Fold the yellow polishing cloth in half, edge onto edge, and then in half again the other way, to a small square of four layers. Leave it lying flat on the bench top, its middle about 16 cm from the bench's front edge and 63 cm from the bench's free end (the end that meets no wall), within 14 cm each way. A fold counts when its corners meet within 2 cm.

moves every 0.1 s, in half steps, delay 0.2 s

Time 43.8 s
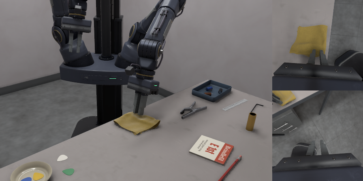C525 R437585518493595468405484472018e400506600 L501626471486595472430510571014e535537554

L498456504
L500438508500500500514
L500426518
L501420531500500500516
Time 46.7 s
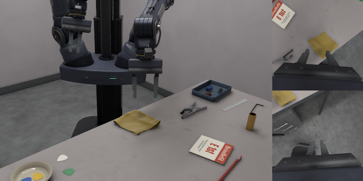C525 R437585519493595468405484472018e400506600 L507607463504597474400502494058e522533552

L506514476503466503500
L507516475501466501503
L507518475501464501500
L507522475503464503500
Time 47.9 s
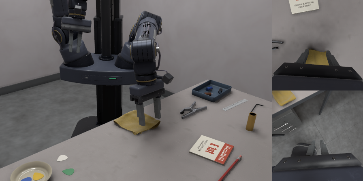C525 R437585518493595468405484472018e400506600 L511620448514598486427500432061e509560535

hold
hold
L499502501
L499508501
L497516503
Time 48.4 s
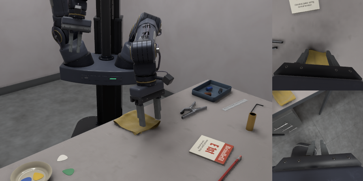C525 R437585518493595468405484472018e400506600 L511620448513598486427500432061e510560535

L497520503
L497518503
L500516503
L501514501
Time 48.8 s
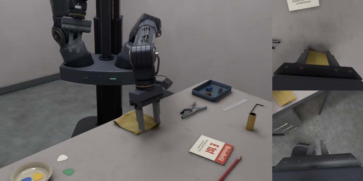C525 R437585518493595468405484472018e400506600 L511625448514598486427500432061e509561534

L500514503
L499512501
L500508503500500500497
hold
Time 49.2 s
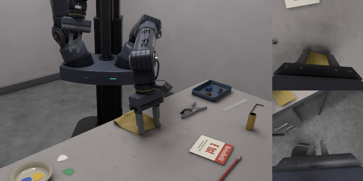C525 R437585518493595468405484472018e400506600 L511628448513598486427500432061e510561534

L500506503500500500500
L500506503500500500496
hold
L500504503500500500503
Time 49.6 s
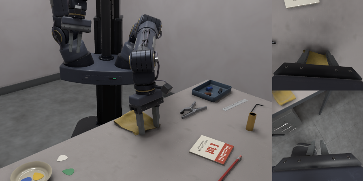C525 R436585519493595468405484472018e400506600 L511628448513598485427500432057e510561534

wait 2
L501504504501500499506
L502504506501500499507
hold
L502504506500500500503
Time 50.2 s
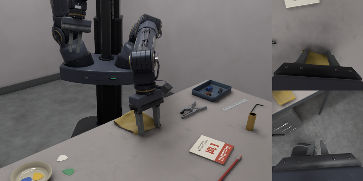C525 R436585518493595468405484472018e400506600 L511628448514598485427500432067e510561534

L502504506
L502504506499500501503
L502504506
L502504506501500501504
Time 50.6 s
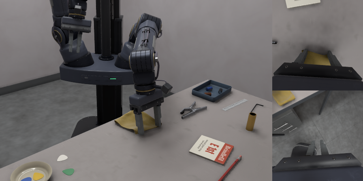C525 R436585519493595468405484472018e400506600 L511628448514598485427500432072e510560535

L502504506
L504504504
hold
hold
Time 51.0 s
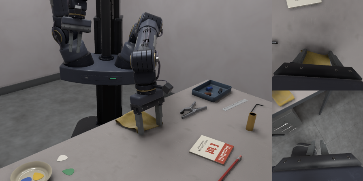C525 R436585518493595468405484472018e400506600 L512628449514598486427500432076e511559535

hold
L500498503
L500492503
L500478500
L501464501
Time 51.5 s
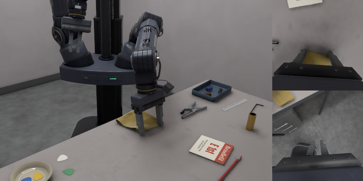C525 R437585518493595468405484472018e400506600 L512628449514598486427501432076e511559535

L503450503
L503442503
L503448503
L503462503
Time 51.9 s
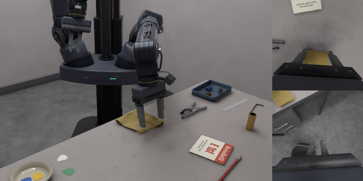C525 R437585519493595468405484472018e400506600 L513618449513598486427500432076e511556536

L503478503
hold
L500498503
hold
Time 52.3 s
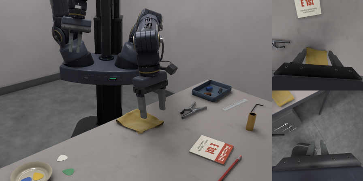C525 R437585518493595468405484472018e400506600 L514613449513598486427500432076e510556536

L499500501499498499491
L499510501
L497524500503498497479
L497536497504496496500
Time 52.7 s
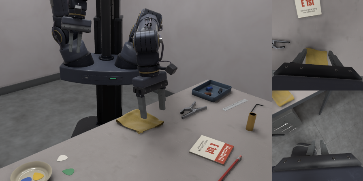C525 R437585518493595468405484472018e400506600 L513614449514598485427500431076e510556536

L496542496504494496477
L497536497
L497526500501498499500
L500522503
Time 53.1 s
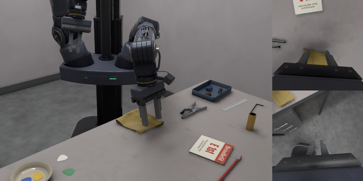C525 R437585518493595468405484472018e400506600 L513622448517598489430504429053e507565533

L500520503
L500514503
L498510504
L498506504
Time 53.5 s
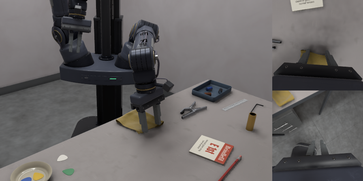C525 R437585518493595468405484472018e400506600 L513626448517598489430505429053e507567532

L497500505
L495498507
L495496507
L495498507
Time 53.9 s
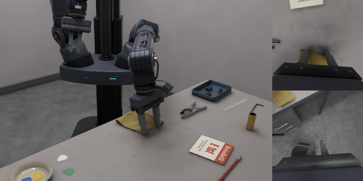C525 R437585518493595468405484472018e400506600 L512627448517598489430505429053e508565533

L495498507
hold
hold
L500498503
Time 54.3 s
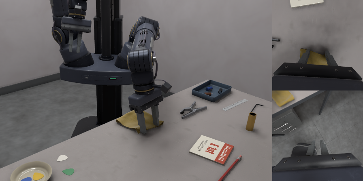C525 R437585518493595468405484472018e400506600 L511627449517598489430505429053e508563533

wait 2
L500500503499500501500
L500504503497500503500
L500506503497500503500
L500504503497500503500
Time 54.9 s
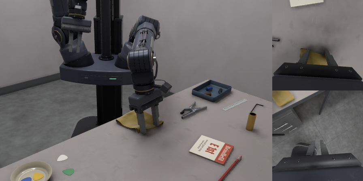C525 R437585518493595468405484472018e400506600 L511628449516598488430503429053e509562534

L500504503
L500504503500500500504
L501504504500498500500
L502504506500498500508
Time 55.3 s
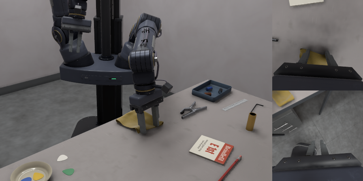C525 R437585519493595468405484472018e400506600 L511628449515598487430501429053e510560534

L504504507500498500500
L504504507500496500512
L504504507
L504504507500498500500
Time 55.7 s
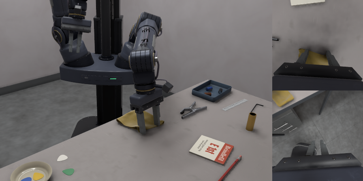C525 R436585519493595468405484472018e400506600 L512628450515598487431501428065e510559535

hold
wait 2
L500500503
L501496501
L501488501
